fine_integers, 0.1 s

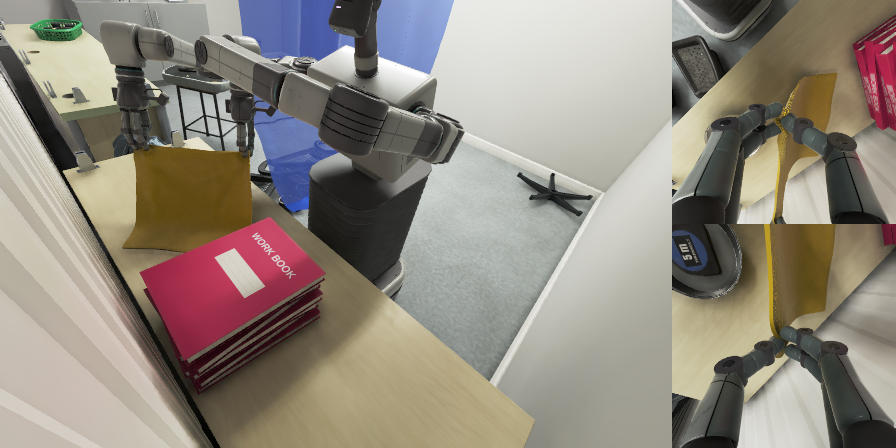R 655 -289 201, 20 22 -96, 64 71 29, 0, tips 0 -8 146, 12 4 147, -12 8 147. L 458 -112 201, 13 12 -98, 66 73 18, 0, tips 0 5 142, 12 -8 145, -12 -8 145. Camera 832 559 633, -57 -48 -67, -71 70 11
65544,-28899,20126,10775,28021,4199,0,0,-793,14567,1151,418,14725,-1152,787,14655,45771,-11160,20070,10952,28513,2473,0,0,545,14196,1151,-846,14519,-1151,-805,14466

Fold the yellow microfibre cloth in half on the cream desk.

64292,-30350,18942,10809,28135,4043,0,0,592,13845,1152,-710,14203,-1152,-298,14182,44499,-12499,18957,10967,28484,2576,0,0,-1301,13100,1151,858,13619,-1152,907,13627
